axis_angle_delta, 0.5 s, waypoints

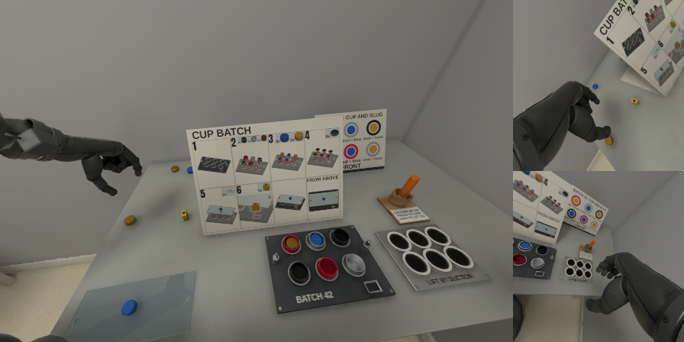R 298 -302 304, 0 0 -100, 100 0 0, 60, tips 15 10 124, 21 85 126, 4 85 125, -12 85 122, -27 83 111. L 343 429 193, 0 0 -100, -100 8 0, 34, tips 15 -13 125, 15 -81 126, 6 -43 74, -10 -40 66, -22 -39 60. Base. Camera 153 27 463, 72 25 -65, 29 -96 -4

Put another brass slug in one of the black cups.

right position: 0.0 0.0 0.0; rotation: 0.27 0.95 -0.12 0.1; gripper: 6.0; thumb: 0.0 0.0 0.0; index: 0.0 0.0 0.0; middle: 0.0 0.0 0.0; ring: 0.0 0.0 0.0; little: -0.1 0.3 -0.2
left position: -1.2 9.2 -6.1; rotation: 0.02 0.02 1.00 11.3; gripper: 3.5; thumb: 0.0 0.0 0.0; index: 0.0 0.0 0.0; middle: 0.0 0.0 0.0; ring: 0.0 0.0 0.0; little: 0.0 0.0 0.0
base: 0.0 0.0 0.0
